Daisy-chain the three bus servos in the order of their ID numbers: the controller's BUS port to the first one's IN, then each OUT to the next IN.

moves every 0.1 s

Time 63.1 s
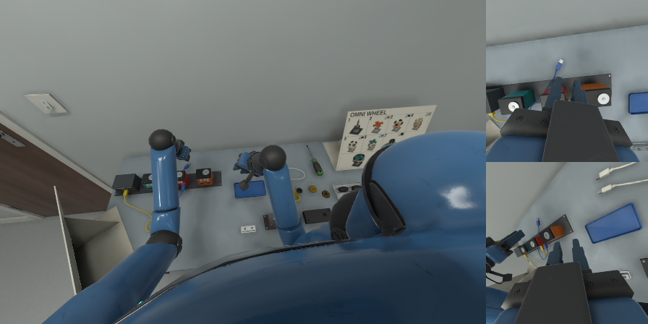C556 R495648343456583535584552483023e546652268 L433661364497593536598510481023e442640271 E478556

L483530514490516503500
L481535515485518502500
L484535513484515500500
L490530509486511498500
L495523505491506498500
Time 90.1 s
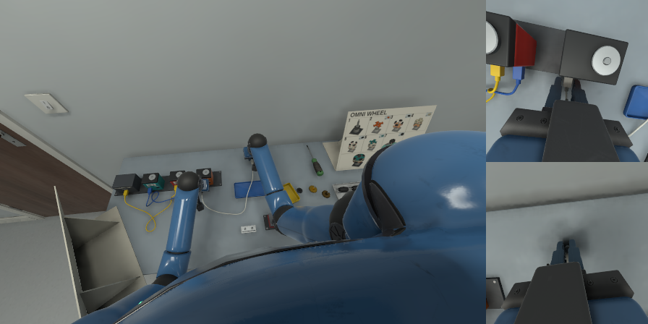C556 R511693387493594532598500520011e539648292 L452689339496594533599500512023e448651242 E478556

R497481497 L499488497501501500500
R491468492499501502500 L497481490502502500500
R480463481499502505500 L494479478503504500500
R470464470499503508500 L492480468504505499500
R463469462498504510500 L492482463505505499500
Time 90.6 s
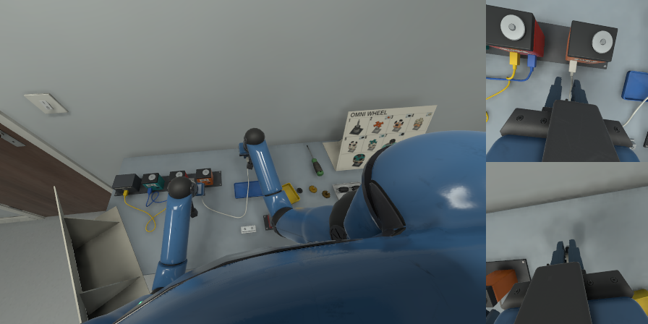C556 R502677378488594532598507517011e537649290 L449679330499593538600499507023e447652233 E478556

R458474458498504514500 L495483466504505497500
R456478457498503519500 L500481478501503494500
R456480456498502525500 L508477492499500490500
R456481457499502531500 L517471507497498484500
R460481460500501532500 L522468516497497478500
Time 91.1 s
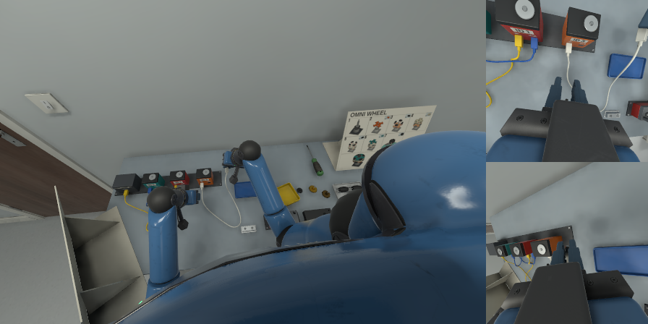C556 R479664355454583531588546510011e542652275 L452667321515590540598482504023e447652228 E478556

R469484468500500528500 L523470516499498472500
R479488479500500520500 L521475514501500469500
R490494490500500510500 L518481513502500472500
L516489513502500477500
L517498513502500483500
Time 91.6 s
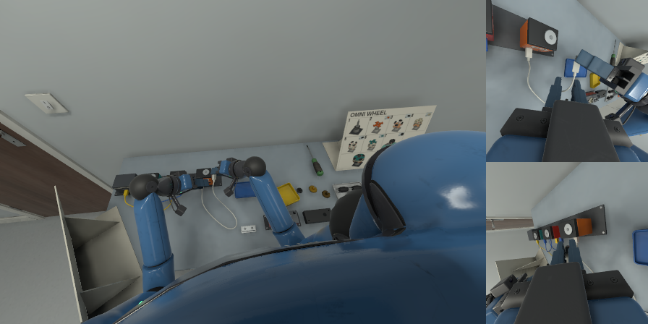C556 R470659345431566531571570510011e548652265 L463655330556571542577437504023e445652237 E478556

L518505512502500489500
L516510510501500495500
L513512508
L510511507
L507508505
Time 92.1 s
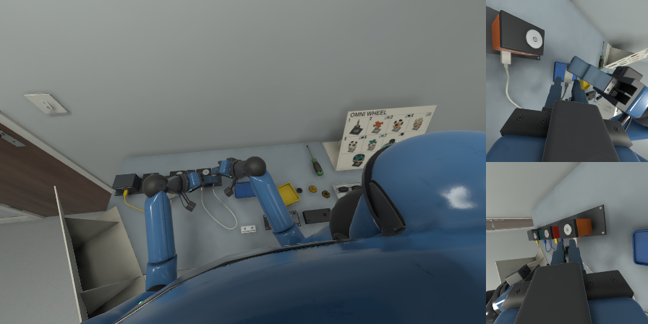C556 R470659345431566530571570510011e548652264 L471660335563565543570429503023e445652237 E478556

L504503502
hold
hold
hold
hold
R499500499 L499500500
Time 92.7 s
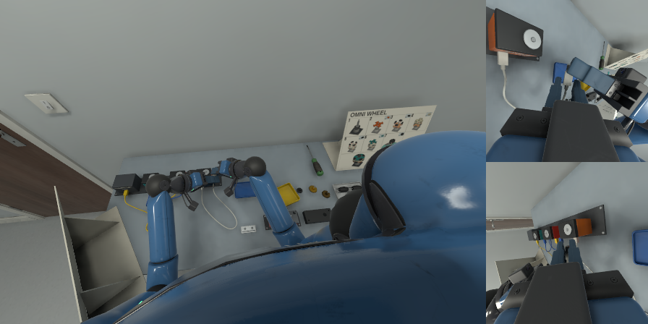C556 R470659345431566530571570510011e548652264 L472661336563565543570429503023e445652237 E478556

L499499500
hold
hold
hold
L500500500500501500477
hold
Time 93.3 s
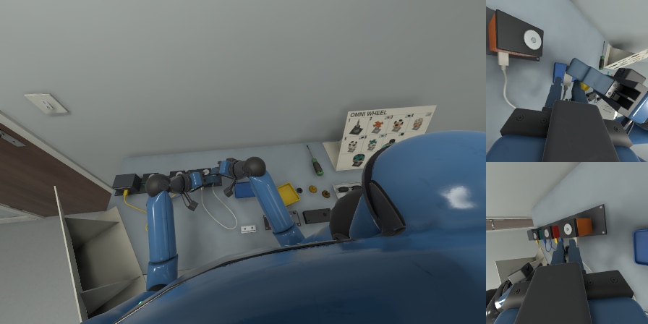C556 R469659344431566530571570510011e548652264 L472660336563565542570429503023e445652237 E478556

hold
hold
L500500499
hold
hold
hold
